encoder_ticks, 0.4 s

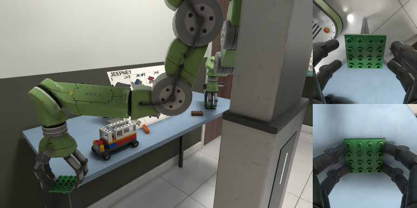R joints 50 1 35 53 34 -107 -150, 362 -532 19, 0 -1 -100, -70 71 -1, 52, tips 19 -34 147, 18 34 147, -18 34 147, -18 -34 147. L joints 46 -29 34 89 39 -116 -143, 275 395 20, 0 0 -100, 71 70 0, 76, tips 18 46 146, 18 -46 146, -18 -46 147, -18 46 147. Torso joints 759. Base. Camera -265 538 413, 69 -66 -31, -69 -72 0
2615,2058,2449,2648,2436,827,336,52,19,-34,147,18,34,147,-18,34,147,-18,-34,147,2570,1717,2440,3060,2490,732,426,76,18,46,146,18,-46,146,-18,-46,147,-18,46,147,759,0,0,2048

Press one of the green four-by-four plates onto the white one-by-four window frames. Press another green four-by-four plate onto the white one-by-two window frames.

2616,2060,2446,2646,2435,829,335,50,19,-33,146,18,33,147,-18,34,147,-18,-35,147,2573,1719,2435,3057,2485,741,418,77,18,47,146,18,-46,146,-18,-46,146,-18,47,147,759,0,0,2048
